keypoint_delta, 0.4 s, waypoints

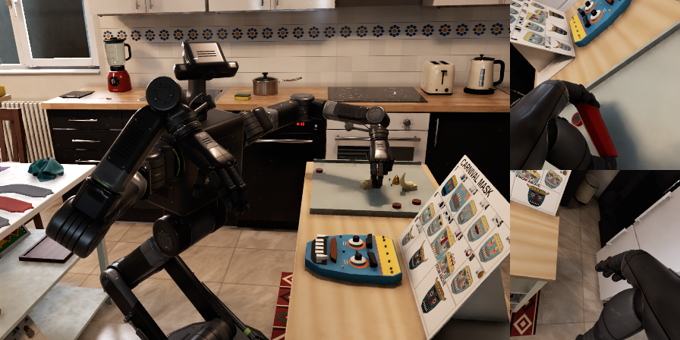R -79 360 827, 0 100 0, 82 0 -57, 96, tips 15 -12 123, 21 106 124, 4 106 125, -13 107 122, -28 104 102. L 396 580 1455, -1 100 -4, 10 4 99, 65, tips 15 -8 124, 24 -88 125, 6 -87 125, -10 -43 55, -22 -41 51. Base. Camera 651, -1 34 94, 100 3 0

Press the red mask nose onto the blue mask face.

R500500500 L500525482504498486497500517t501488499i500504500m500506499r500501500l501500500 B500500500
